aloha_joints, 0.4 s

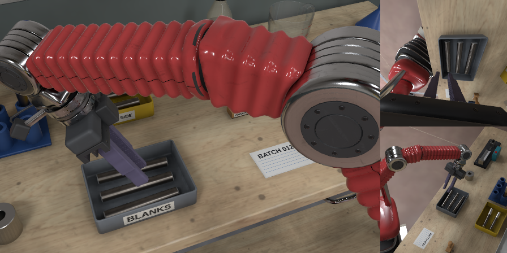R joints -91 35 69 -12 101 -34, 60 548 121, 21 -42 -88, 82 56 -7, 27. Camera -324 279 672, 66 29 -69, 40 -92 0
[-1.596, 0.617, 1.197, -0.203, 1.769, -0.587, 0.21]

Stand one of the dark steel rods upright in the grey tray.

[-1.647, 0.670, 1.217, -0.295, 1.688, -0.719, 0.21]
